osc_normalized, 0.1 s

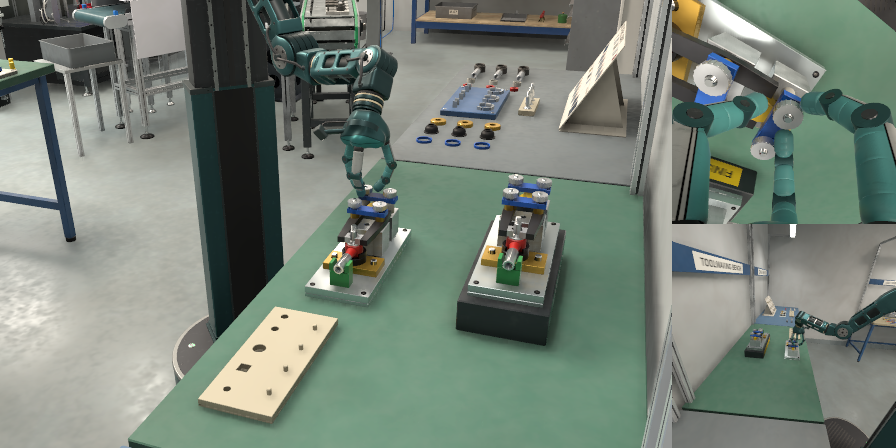R 571 111 132, 0 0 -100, -74 67 0, 34, tips 0 -25 152, 22 13 152, -22 13 152. Base. Camera 1832 -442 699, -84 33 -43, 37 93 -2

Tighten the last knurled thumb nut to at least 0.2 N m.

[0.001, 0.002, -0.008, -0.001, 0.007, 0.312, 0.55, 0.000, 0.000, 0.000, 0.000, 0.000, 0.000, 0.000, 0.000, 0.000, 0.000, 0.000, 0.000]
